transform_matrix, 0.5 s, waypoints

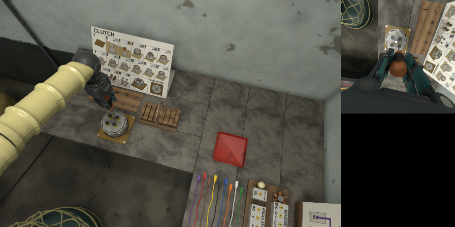R 807 -174 277, -2 -2 -100, 100 1 -2, 31. Base. Camera 543 -581 1071, 37 17 -91, 41 -91 0
matrix: -0.007 1.000 -0.016 0.807 1.000 0.007 -0.022 -0.174 -0.022 -0.016 -1.000 0.277; gripper: 0.031
base: 0.000 0.000 0.000

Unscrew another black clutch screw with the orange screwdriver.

matrix: 0.015 1.000 -0.017 0.809 1.000 -0.015 -0.022 -0.176 -0.022 -0.016 -1.000 0.271; gripper: 0.000
